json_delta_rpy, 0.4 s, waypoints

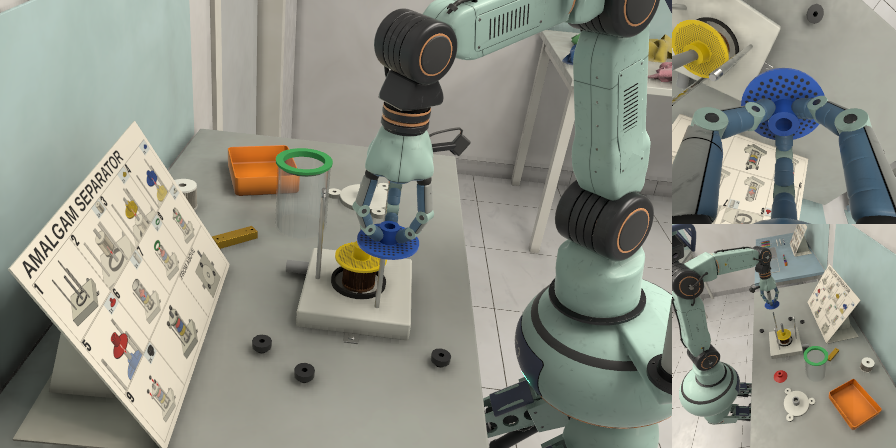R 357 190 224, 0 -1 -100, 14 99 -1, 20, tips 0 -18 146, 15 8 146, -17 10 146. Base. Camera 494 969 685, -7 -86 -51, -100 4 7

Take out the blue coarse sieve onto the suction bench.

{"arm": {"position": {"x": -8.6, "y": 63.1, "z": -133.3}, "rotation": {"roll": 0.5, "pitch": 0.0, "yaw": 0.0}, "grip": 0.03, "thumb": {"thumb_x": 0.0, "thumb_y": 17.9, "thumb_z": -9.0}, "index": {"index_x": -25.0, "index_y": -10.0, "index_z": -15.0}, "middle": {"middle_x": 23.5, "middle_y": -14.6, "middle_z": -15.0}}, "base": {"forward": 0.0, "left": -0.1, "turn_left": 0.0}}
